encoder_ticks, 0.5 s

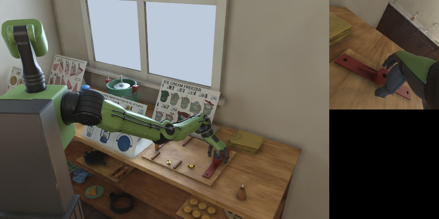R joints 32 45 39 -83 94, 399 -675 43, 0 0 -100, -54 -84 0, 73, tips 15 3 124, 24 90 126, 6 90 125, -10 40 66. Torso joints 706. Base. Camera -765 -512 918, 89 8 -46, 8 -100 -2
2411,2560,2491,1099,3119,73,15,3,124,24,90,126,6,90,125,-10,40,66,706,0,0,2048

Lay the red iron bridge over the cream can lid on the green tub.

2411,2560,2489,1101,3118,56,15,11,124,24,84,126,6,81,125,-10,40,66,706,0,0,2048
